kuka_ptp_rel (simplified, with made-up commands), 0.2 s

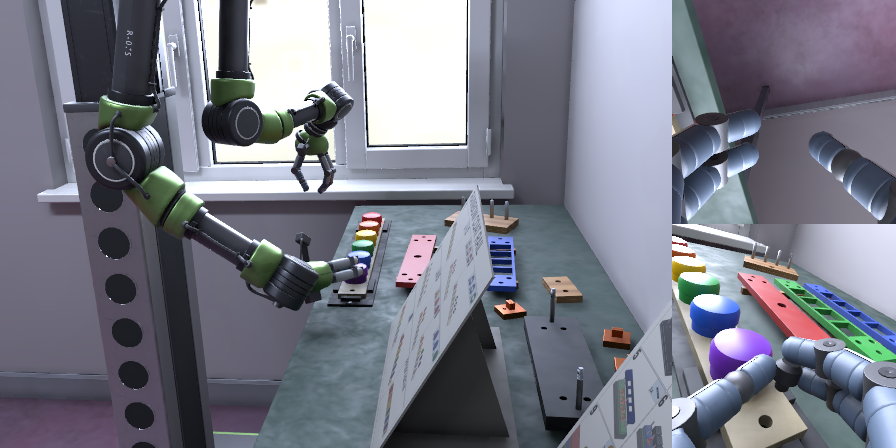R joints -1 -22 77 72 -81 -46, 308 -1 68, 57 81 -13, 79 -49 37, 7, tips 0 -13 145, 12 7 145, -12 15 147. L joints 58 -16 113 -40 -106 -81, 157 474 117, 0 0 -100, -97 26 0, 30, tips 0 24 145, 12 -23 147, -12 -23 146. Torso joints 708. Base. Camera 483 -1282 557, -15 94 -29, 99 14 -5

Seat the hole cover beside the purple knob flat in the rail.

R: PTP_REL {A1 -0.11, A2 1.53, A3 -4.13, A4 1.15, A5 0.75, A6 -2.29}
R: GRIP(0.0)
